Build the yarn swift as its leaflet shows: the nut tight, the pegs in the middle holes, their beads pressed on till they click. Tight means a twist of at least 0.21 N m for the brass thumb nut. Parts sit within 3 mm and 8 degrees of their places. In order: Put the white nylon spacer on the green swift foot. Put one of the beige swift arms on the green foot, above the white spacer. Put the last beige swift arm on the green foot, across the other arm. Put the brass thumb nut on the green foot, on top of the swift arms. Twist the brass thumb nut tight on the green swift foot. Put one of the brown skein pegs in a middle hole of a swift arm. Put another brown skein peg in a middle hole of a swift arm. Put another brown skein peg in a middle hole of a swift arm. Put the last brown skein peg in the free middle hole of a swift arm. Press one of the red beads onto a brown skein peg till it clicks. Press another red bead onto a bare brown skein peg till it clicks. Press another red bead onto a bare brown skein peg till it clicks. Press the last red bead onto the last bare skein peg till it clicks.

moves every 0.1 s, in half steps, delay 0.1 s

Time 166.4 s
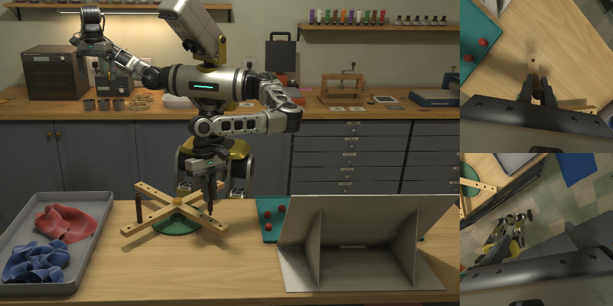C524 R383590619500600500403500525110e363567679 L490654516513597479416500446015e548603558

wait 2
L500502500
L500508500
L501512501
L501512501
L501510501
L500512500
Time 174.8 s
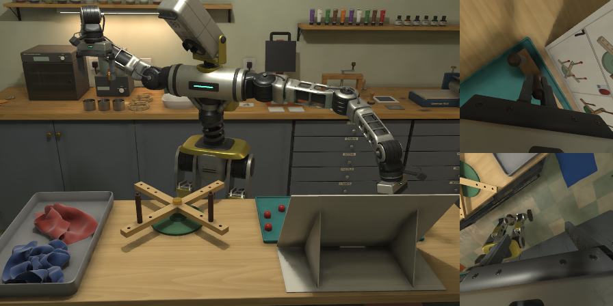C524 R383590619500600500403500525110e363567679 L632673526519597484433501426015e604602602

L479436507501502501500
L454446510501506501500
L426462512500508500500
L403478517500510500500
L393486521500512500500
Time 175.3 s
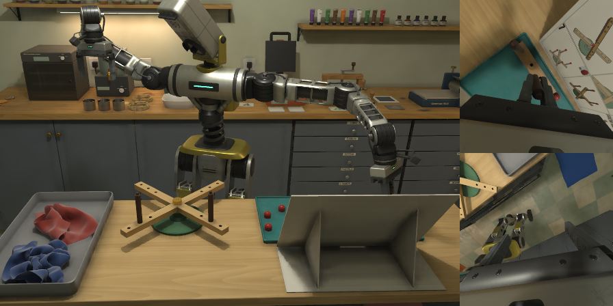C524 R383590619500600500403500525110e363567679 L623660527518597483430500428015e606598608

L392488523501512501500
L391490521501512501500
L389492520501512501500
L389494520500510503500
L391496521501510501500
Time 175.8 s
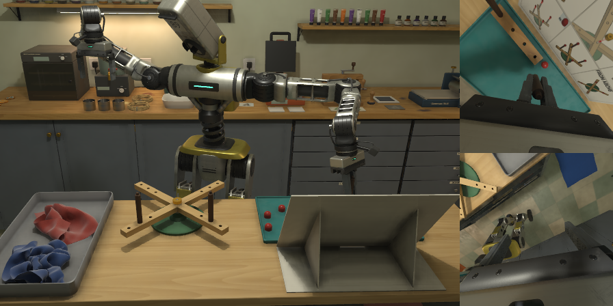C524 R383590619500600500403500525110e363567679 L595656533517597481423501437015e607597612

L391496521501512501500
L391494521501512501500
L391496521500512500500
L391496521500512500500
L391498521501512501500e475512441
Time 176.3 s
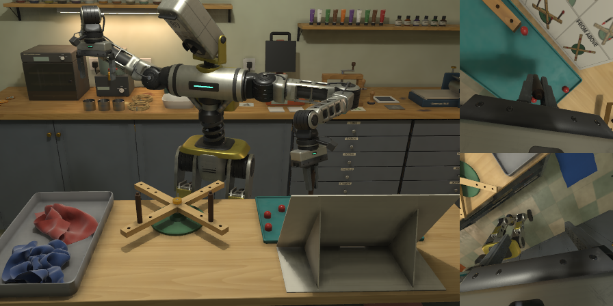C524 R383590619500600500403500525110e363567679 L565655539514597479417500445015e605599605

L392498520501512501500e469508436
L391498518500512500500e461512430
L391498521500512500500
L391498521500512500500
L391498521501512501500
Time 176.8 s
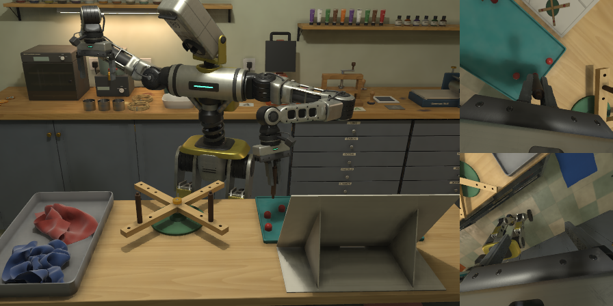C524 R383590619500600500403500525110e363567679 L536654544512597478411500454015e595603587

L391498521501512501500
L391500521500512500500
L391500521500512500500
L391500521499512501500
L391500521499512501500e401494451
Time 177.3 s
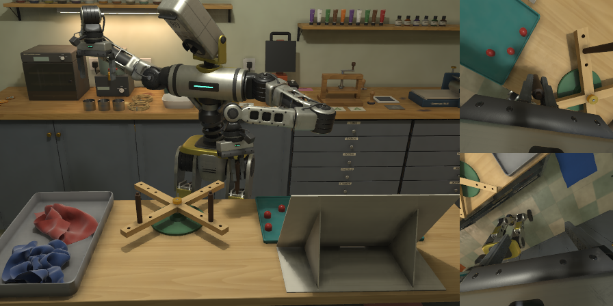C524 R383590618500600500403500525110e363567679 L504654551509597477406501465015e568608565

L391498521500512500500e398478456
L391498521501512501500e396482466
L392500523501512501500e397492476
L392500523500512500500e391480484
L391500521499512501500e394480493
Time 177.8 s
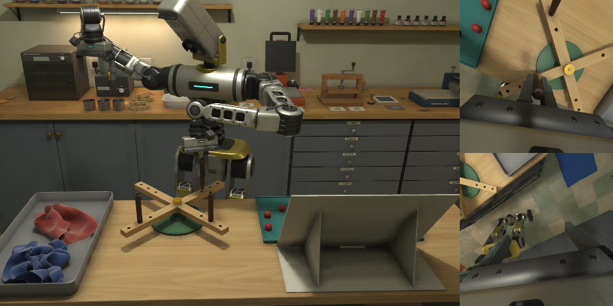C524 R383590618500600500403500525110e363567679 L478654556507597477403501474015e545605558

L391500521500512503500e400486502
L393500521501512501500e399498510
L395498520500512500500
L400500520499510501500
L416500516499508501500
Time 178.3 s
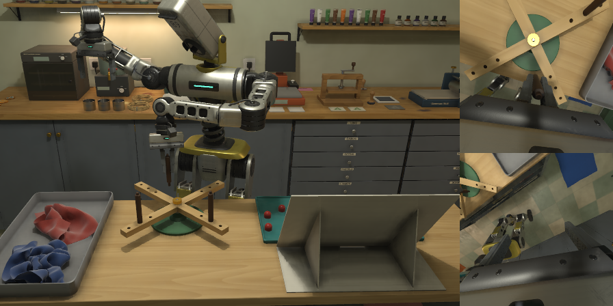C524 R383590618500600500403500525110e363567679 L449654562505597476401501485015e517602559

L435500512500508503500
L455498507500506503500
L470498503
L486500502500502500500
hold
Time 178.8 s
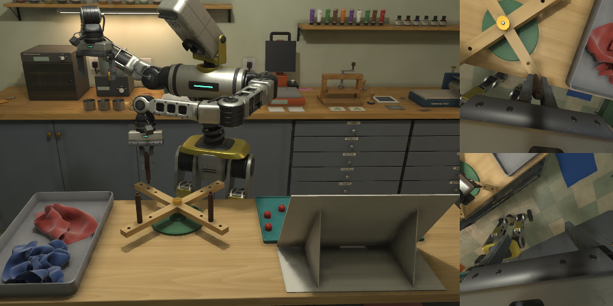C524 R383590619500600500403500525110e363567679 L433654565502597475400500490015e503601564

L500500500
hold
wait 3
L500502500
L500508500
L501512499
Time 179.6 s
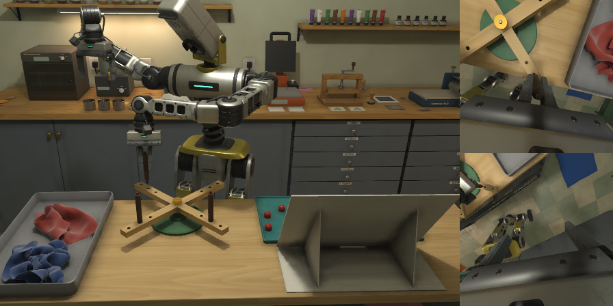C524 R383590619500600500403500525110e363567679 L433654565502597475400500491015e502601564

L501512499
L503512500
L501512501
L500512500
L500510500
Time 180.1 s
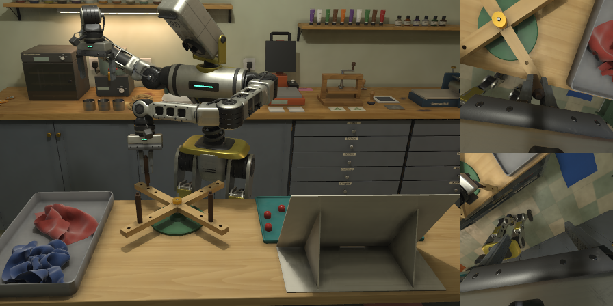C524 R383590619500600500403500525110e363567679 L433657565502597475400500491015e502603564

L500510500
L500512500
L500512500
L500512500
L500516500
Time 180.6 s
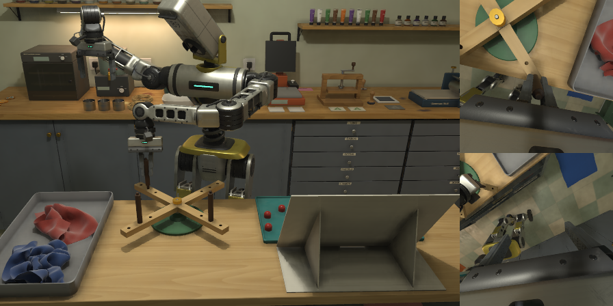C524 R383590619500600500403500525110e363567679 L433660565502597475400500491015e502605564

L500512500
L500512500
L500510500
hold
hold
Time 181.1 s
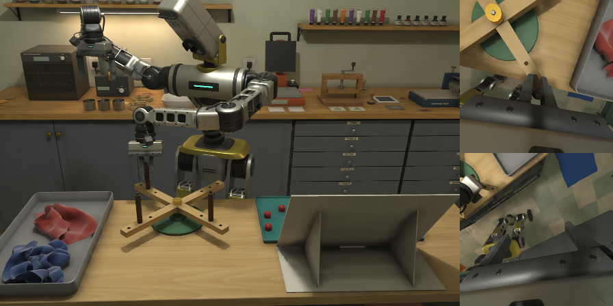C524 R383590619500600500403500525110e363567679 L433663565502597475400500491015e502606565

L500502500500500500514
L500502500500500500513
hold
hold
L500490500
L500466500
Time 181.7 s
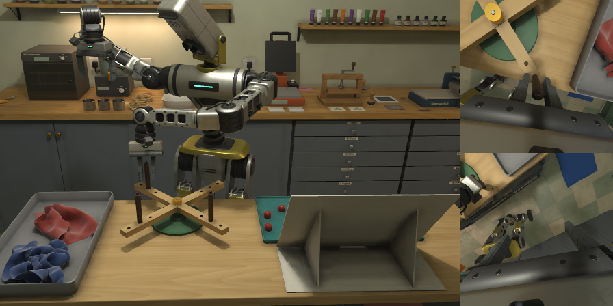C524 R383590619500600500403500525110e363567679 L433663565502597475400500491028e502606565

L500438500
L500420500
L504416499
L521428496500498500500
L547448491500496500505
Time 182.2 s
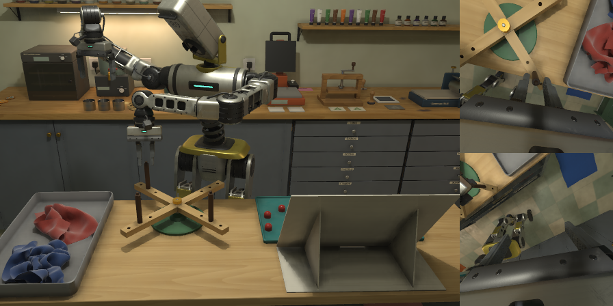C524 R383590619500600500403500525110e363567679 L433647565502597475400500491028e503598564

L577474485500492500500e573464475
L600494480500490500500e593470473
L611502480501488499500e607484476
L612504482501488499500
L611504480501488499500
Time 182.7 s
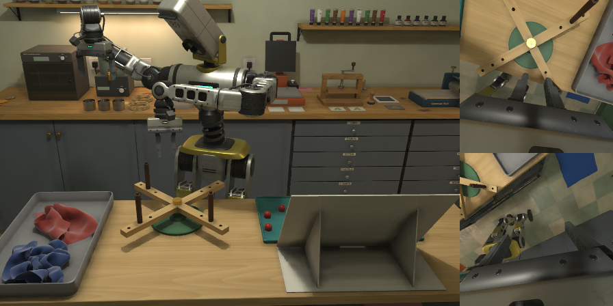C524 R383590618500600500403500525110e363568679 L457641561504597475401500483033e528590557

L611502480501488499500
L611502480501488499500
L611502480500488500500
L612502479500488500500
L612502479500490497500
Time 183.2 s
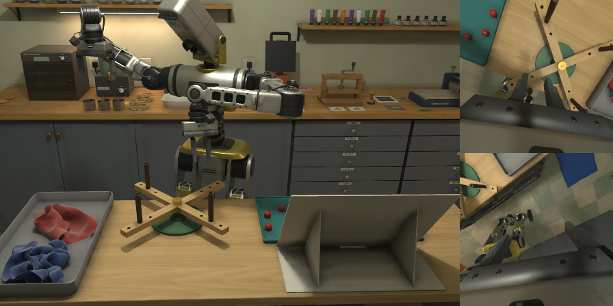C524 R383590618500600500403500525110e363568679 L483641556506597476404499474033e552591559

L609502479500490497500
L608502480501488499500
L611502480500488500500
L611502480500488500500
L611502480500488500500
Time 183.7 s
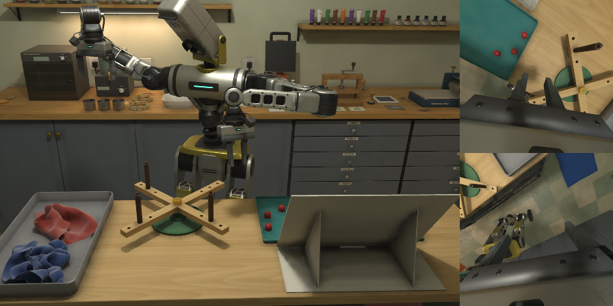C524 R383590618500600500403500525110e363568679 L513641550508597477407500464033e580594571

L608502480500490497500
L609502482500490497500
L611502480500488500500
L611504480500488500500
L609504479499488499500
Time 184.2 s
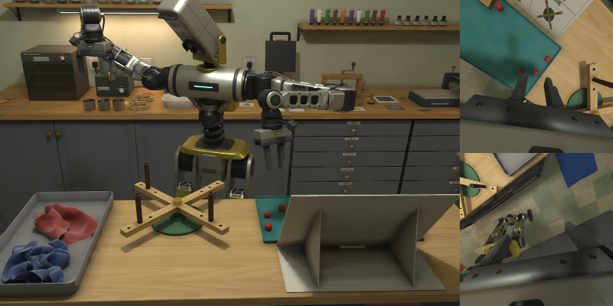C524 R383590619500600500403500525110e363568679 L542642545511597478411500455033e599597592

L609504479500488497500
L609504479500490500500
L611506480500490500500
L609506482500488500500
L609508482499488499500
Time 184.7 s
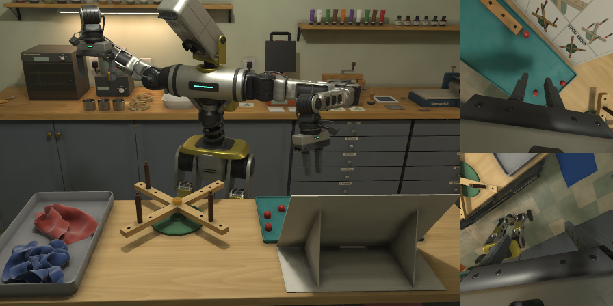C524 R383590619500600500403500525110e363568679 L572643539513597479416500446033e606598609

L609508479499488499500
L611510480500488500500
L609512482500490500500
L608514480499490499500
L608514480499488499500
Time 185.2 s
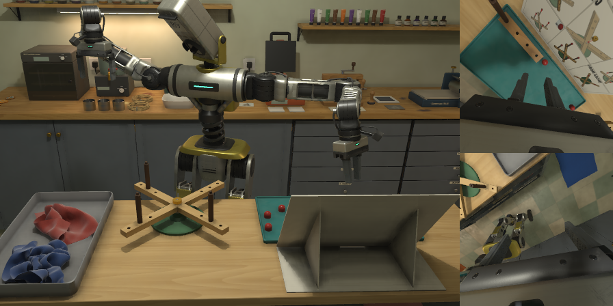C524 R383590619500600500403500525110e363567679 L601646534515597481422500437033e608597615

L607516479500488497500
L607518479500490497500
L602520480499490499500
L594520483500490500500
L577516482500492500500
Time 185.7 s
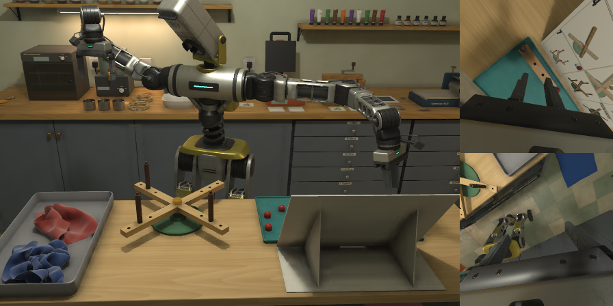C524 R383590618500600500403500525110e363568679 L630651529517597483429500430033e607598610

L558512486499494499500
L540510490499496499500
L524506494e491496479
L510502496499498499500
hold
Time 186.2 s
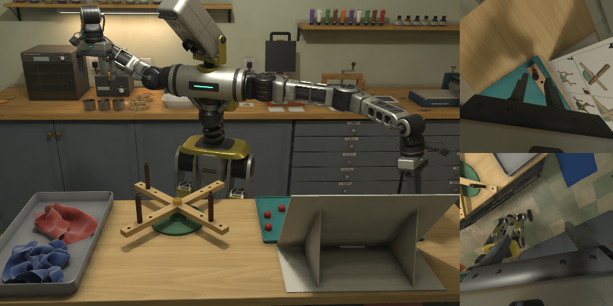C524 R383589619500600500403500525110e363567679 L645654527518597484432500426033e603599600

L500502500
hold
hold
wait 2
L500520500
L500542500
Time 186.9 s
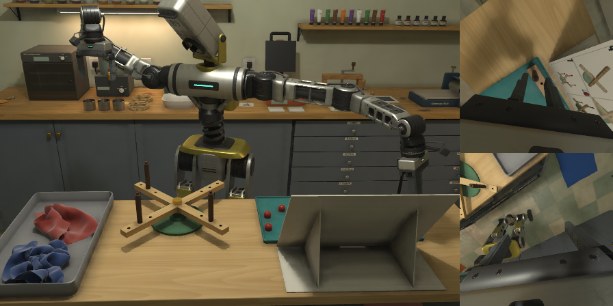C524 R383590619500600500403500525110e362567679 L645654526518597483433500426033e603598600

L499552499
L499550499
L500550500
L500548500
L500540500
